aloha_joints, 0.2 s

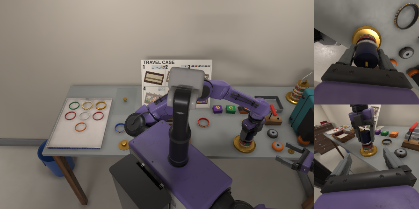R joints 82 45 73 59 152 92 -138, 583 -179 877, -8 98 -21, 100 8 0, 94. L joints 121 -14 27 65 -1 -69 -50, 568 -3 846, 0 1 -100, 97 -26 0, 66. Torso joints 671. Base. Camera -271 -296 1858, 44 55 -71, 76 -65 -2
[2.114, -0.238, 0.475, 1.137, -0.018, -1.196, -0.868, 0.70, 1.428, 0.780, 1.272, 1.038, 2.653, 1.598, -2.407, 1.00, 0.671, 0.000, 0.000, 0.000]

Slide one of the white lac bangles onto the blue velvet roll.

[2.090, -0.236, 0.476, 1.135, -0.043, -1.173, -0.868, 0.69, 1.427, 0.780, 1.272, 1.038, 2.653, 1.599, -2.408, 1.00, 0.671, 0.000, 0.000, 0.000]
